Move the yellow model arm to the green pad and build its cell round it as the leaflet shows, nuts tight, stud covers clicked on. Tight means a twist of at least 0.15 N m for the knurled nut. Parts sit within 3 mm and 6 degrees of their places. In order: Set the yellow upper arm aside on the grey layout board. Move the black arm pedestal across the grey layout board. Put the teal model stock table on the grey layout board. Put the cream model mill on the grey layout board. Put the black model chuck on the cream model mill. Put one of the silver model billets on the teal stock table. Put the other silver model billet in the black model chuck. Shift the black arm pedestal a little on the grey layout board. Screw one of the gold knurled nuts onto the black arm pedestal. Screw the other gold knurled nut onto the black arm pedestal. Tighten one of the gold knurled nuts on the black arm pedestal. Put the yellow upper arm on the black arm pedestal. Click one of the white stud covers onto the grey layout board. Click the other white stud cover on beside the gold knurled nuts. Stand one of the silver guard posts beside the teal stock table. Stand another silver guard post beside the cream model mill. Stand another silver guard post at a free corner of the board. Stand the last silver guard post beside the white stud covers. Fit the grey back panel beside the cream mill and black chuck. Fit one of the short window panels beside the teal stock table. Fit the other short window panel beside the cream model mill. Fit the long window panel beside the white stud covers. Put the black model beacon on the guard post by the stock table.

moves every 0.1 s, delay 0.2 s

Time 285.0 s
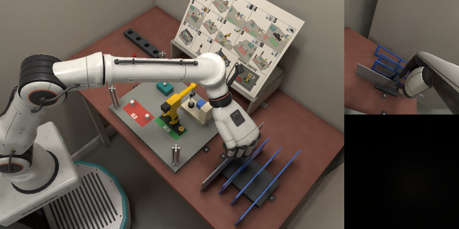C558 R554706345504600495562493422006t521546676i522585678m509562605r486557594l470555584e426630351

Rt501506498i501493498m500500498r500500498l500500498
Rt500500499i500501500m500500501r499500500l500500501
Rt500506499i500496499m500500499r500500499l500500499
Rt500511497i501491497m500500496r500500496l501501497
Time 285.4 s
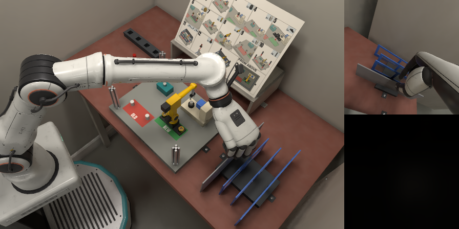C558 R554706345504600495562493422000t522550675i523581677m509562604r486557592l470555583e426630351

Rt501516496i502486495
Rt500495502i499506502m500500502r500500502l500500502
Rt500496502i499505502m500500503r500500503l500499503
Rt499491503i498509503m500500503
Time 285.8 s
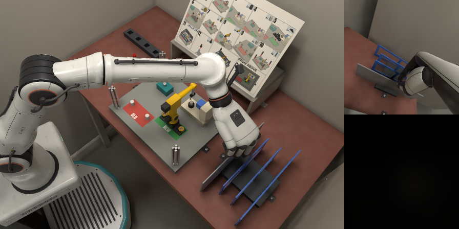C558 R554706345504600495562493422000t522555675i523578676m509561603r486557591l470556583e426630351

Ri499504501m500500501r500500501l500500501
hold
Rt500499500
hold
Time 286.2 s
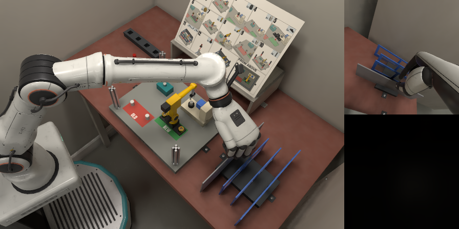C558 R554706345504600495562493422003t521549677i522584678m509562605r486557593l469556585e426630351

R499504500
R500513500
R500519500499500500500
R500519500
R499514500
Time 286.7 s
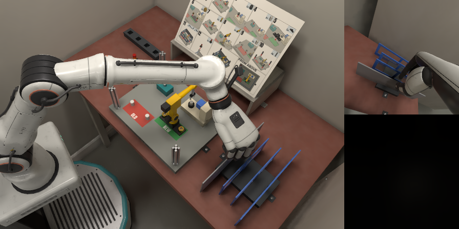C558 R554711345504600494562493422003t521549677i522584678m509562605r486557593l469556585e427631351

hold
hold
hold
hold
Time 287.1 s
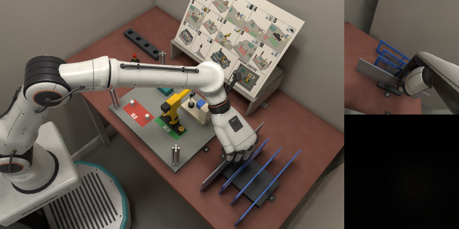C558 R554715345504600494562493422003t521549677i522584678m509562605r486557593l469556585e428631351

Rt500505500i500496500
hold
Rt500505500
Rt500505500i500496500
Rt500505500i500496500
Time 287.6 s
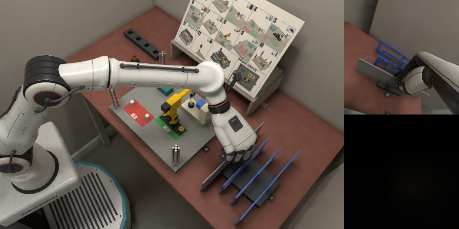C558 R554715345504600494562493422000t521553677i523580678m509562605r486557593l469556585e428631351

Rt500505500i501496500
Rt500503499i500496499
R499500500t501511496i502488496m500500497r500501497l501500497
Rt502519492i503480492m500499495r500500496l501501496
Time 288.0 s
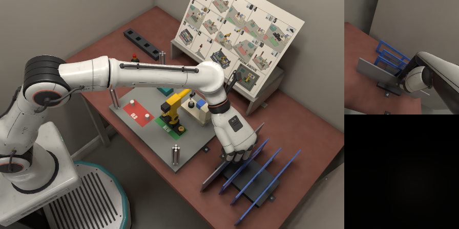C558 R554714345504600494562493422000t521556677i523579679m509562605r486557593l469556585e428631351

Rt503522491i504479491r500500496
Rt502522492i504478491m500500495r500500496l501501496
Rm500500495r500500496
Rr500501496l501501497
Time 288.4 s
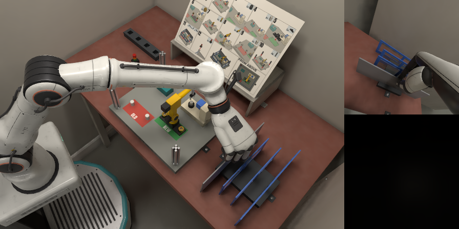C558 R554715345504600494562493422000t521558676i523577678m509561600r486557589l470557580e428631351

Rm500500496r500501496l500501497
Rm500500496r499501496l500501497
R499498500
R499494500m500501496r499501497l500501497
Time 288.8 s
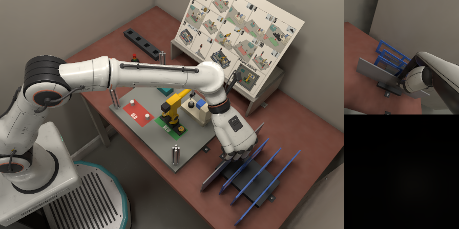C558 R554715345504600494562493422000t521558676i523577678m509561594r486558583l470558576e428631351

R499486500
R499477500500499500500
R499470500500496500500t503522492m500502498r500502498l500501499
R498461500500490500500
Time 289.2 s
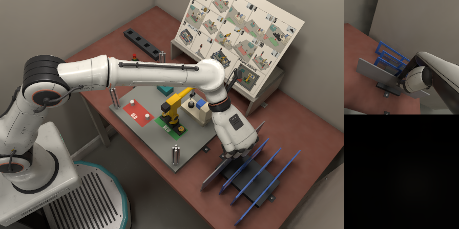C558 R554708345504600494563493422000t521558676i523577678m509563591r486559581l469559573e427630351

R497447502501483500500
R493440510501477500500
R488441522500473500500
R482449536500470499500
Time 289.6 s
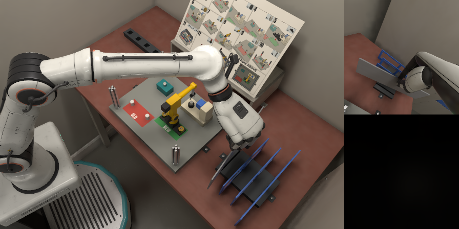C558 R553689347505600495579493439000t521558676i523577678m509564589r486560580l469560573e419625348

R477462546501469499500
R473472552501468500500
R471477557502466500500
R471483558502466500500
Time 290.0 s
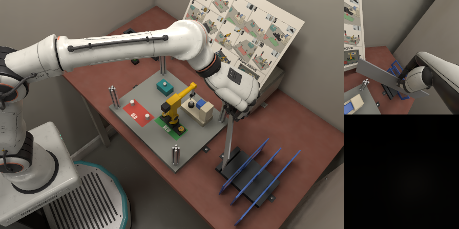C558 R543671369507600497599492487000t521558676i523577678m509564589r486560580l469560573e406619347

R471489559502467501500
R470495560502468501500
R470501560502470501500
R472507557502474501500
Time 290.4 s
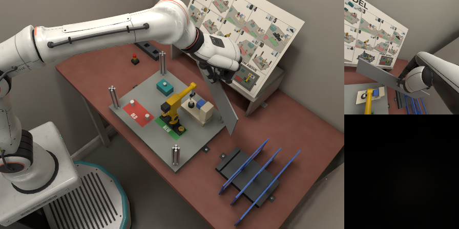C558 R531667395508600500593493535000t521558676i523577678m509564589r486560580l469560573e399617347

R475512551502479501500
R481516538502484501500
R489520521502491501500
R495517507502496501500
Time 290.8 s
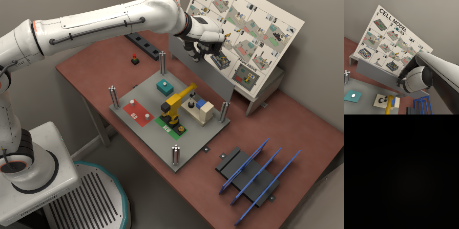C558 R522671413507600502580493559000t521558676i523577678m509564589r486560580l469560573e398617349

R497509501
hold
R499499499
hold
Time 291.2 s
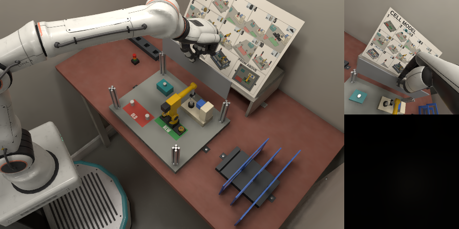C558 R521676416506600504578493562000t521558676i523577678m509564589r486560580l469560573e398617349

hold
hold
hold
hold
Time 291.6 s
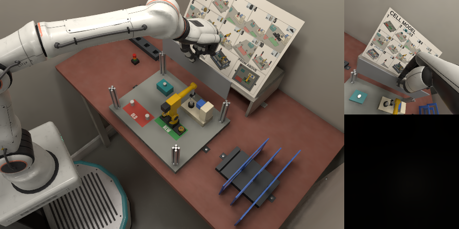C558 R521676416506600504578493562000t521558676i523577678m509564589r486560580l469560573e399617349

R498501500500500498500
R497504500500500496500
R497505500500500496500
R498503499
R498501498
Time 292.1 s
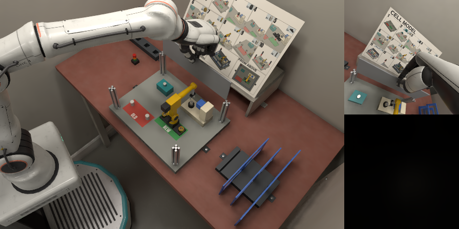C558 R521678416510599504578490562000t521558676i523577678m509564589r486560580l469560573e396616349

R497500497
R497500497
R497500498
R497501500
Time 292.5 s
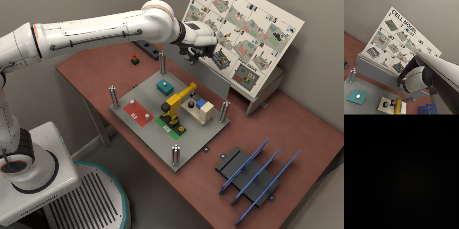C558 R520679415511599504578489562000t521558676i523577678m509564589r486560580l469560573e395616348

R498502501
R499502501500500501500
R500501499501500501500
R501500499
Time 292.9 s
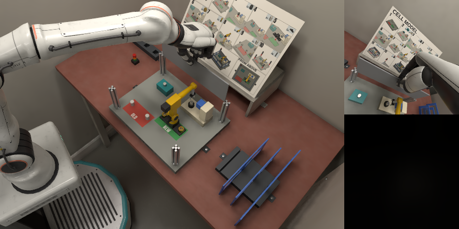C558 R520680416510599504578490562000t521558676i523577678m509564589r486560580l469560573e395616348

hold
R500499501
R500499500
R500501498501500501500
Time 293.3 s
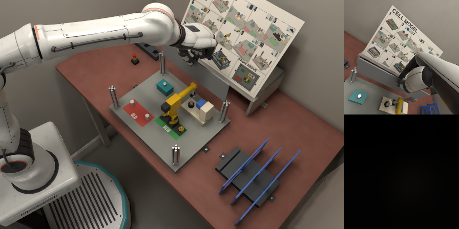C558 R520680416510599504578490562000t521558676i523577678m509564589r486560580l469560573e396616349

R500501497
R500501497
hold
hold
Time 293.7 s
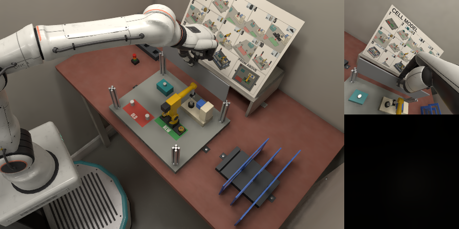C558 R521681415509599505578490561000t521558676i523577678m509564589r486560580l469560573e397616348

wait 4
R498498499
hold
hold
hold
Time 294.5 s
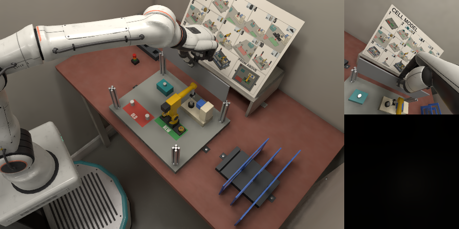C558 R520681415509599505578490561000t521558676i523577678m509564589r486560580l469560573e396616348

R500512499
R500525499
R499536499
R499537499
R499539499
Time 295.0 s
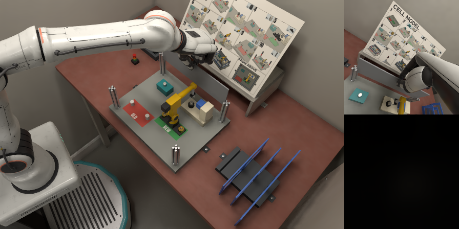C558 R521689415508600505578490562000t521558676i523577678m509564589r486560580l469560573e397617349

R499537499
R499530499
R499521499
R499509499
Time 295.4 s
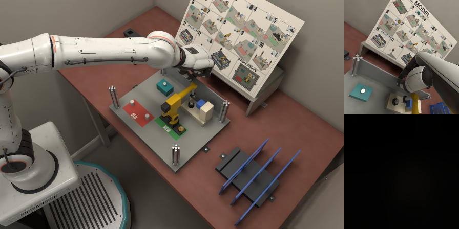C558 R521707415508600505578490562000t521558676i523577678m509564589r486560580l469560573e401618350

hold
hold
R499500499
Rt503516494i503483494r500501499
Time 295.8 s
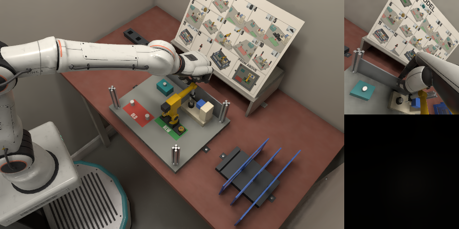C558 R521710415509599505578490561000t521558676i523577678m509564589r486561579l469560573e401618350

Rt501505498i501494498r500501500
Rt500499500i500501500r500499500
Rt500499500i500501500r500499500
Rt500499500i500502500
R500499499t500498500i499502500
Rt500493500i499506500m500499502r500500502l500499502
R499497499t500493500i499507500m500501505r500499502l500500504
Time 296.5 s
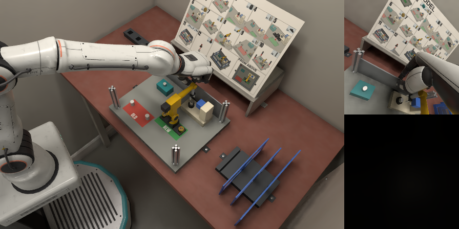C558 R521710415509599505578490561000t521555677i523580678m509564589r486560580l469560573e401618350

R499494499t500495500i499504500m500499507r500498508l500498505
R499483500i500501500m499498511l501497508
R500470499500502500500l502496505
R501454496500508501500m499501505r500500503l501499503
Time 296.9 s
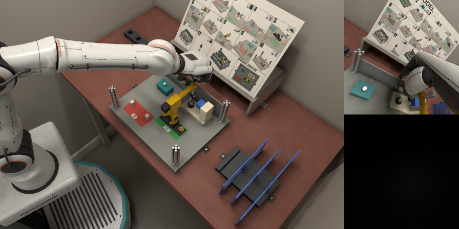C558 R521707415509599505578490561004t521549676i522585678m509563597r486558587l469557578e400617350

R504445491500515501500m500500503r500500503l501500503
R512450477500521500500m500500503
R520460462499525500500r500500503
R526478450499527501500r500500503l500499501
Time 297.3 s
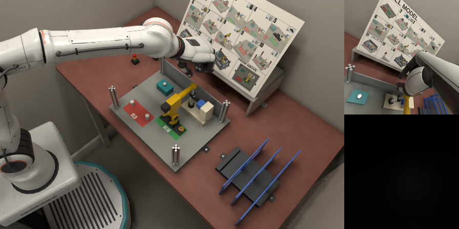C558 R525684408509600504591490540003t521549676i523585678m509562604r486558591l470556584e395616348

R529492446499528501500m500500501
R531501443499530500500
R530505444498530500500
R530509443498531500500
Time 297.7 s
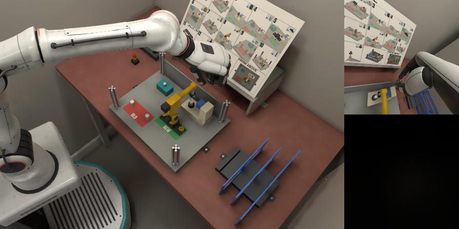C558 R537681385508600501600492498003t521549676i523585678m509562605r486557593l470555584e399617348

R529512445498531500500
R529516446498530500500
R529520446498529500500
R528524446498528500500
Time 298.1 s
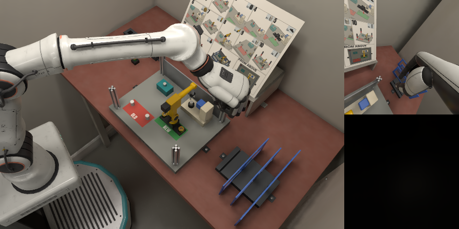C558 R550687361506600498589493455003t521549676i523585678m509562605r486557593l470555584e411621349

R527525448498526500500
R524527453498522500500
R519528462498517500500
R511526476499511500500
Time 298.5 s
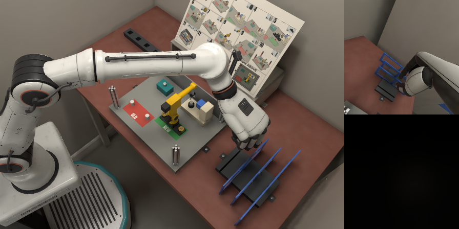C558 R560696342504600496570494429003t521549676i523585678m509562605r486557593l470555584e427630349

R504522489499505500500
R500512498499502499500
R499505500
hold
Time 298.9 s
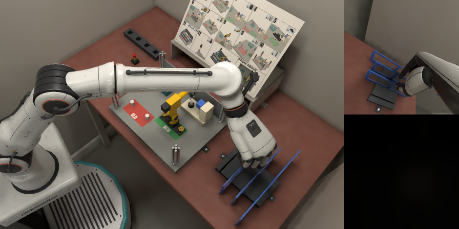C558 R563705336504600495562494422003t521549676i523584678m509562605r486557593l470555584e433635348

hold
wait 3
R499509500
R499519500
R499522500
